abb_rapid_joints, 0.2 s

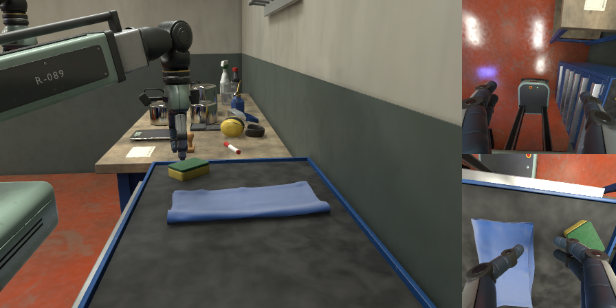R joints 45 102 42 0 -102 -55, 370 -489 106, 0 0 -100, 99 17 0, 46, tips 0 -33 146, 12 31 147, -12 31 147. L joints -22 111 226 0 -111 112, 610 -53 242, 0 0 -100, 0 -100 0, 126, tips 0 75 145, 12 -74 147, -12 -74 147. Torso joints 706. Camera -450 -571 335, 96 -4 -29, -4 -100 -2
T_ROB_R: MoveAbsJ [44.8,102.0,41.7,0.0,-101.9,-54.7], vmax, fine, tool0;
T_ROB_R: g_MoveTo 46.5;
T_ROB_R: Set_thumb [0.0,-32.8,145.6];
T_ROB_R: Set_index [11.5,30.8,146.8];
T_ROB_R: Set_middle [-11.5,30.7,146.7];
T_ROB_L: MoveAbsJ [-21.7,111.0,225.9,-0.1,-111.0,111.7], vmax, fine, tool0;
T_ROB_L: g_MoveTo 126.1;
T_ROB_L: Set_thumb [0.0,75.2,145.4];
T_ROB_L: Set_index [11.5,-74.1,146.5];
T_ROB_L: Set_middle [-11.5,-74.1,146.5];
Set_torso [705.7];

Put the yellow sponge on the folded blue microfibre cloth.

T_ROB_R: MoveAbsJ [41.8,101.0,69.9,0.0,-101.0,-61.3], vmax, fine, tool0;
T_ROB_R: g_MoveTo 80.4;
T_ROB_R: Set_thumb [0.0,-49.4,145.4];
T_ROB_R: Set_index [11.5,48.1,146.5];
T_ROB_R: Set_middle [-11.5,48.4,146.4];
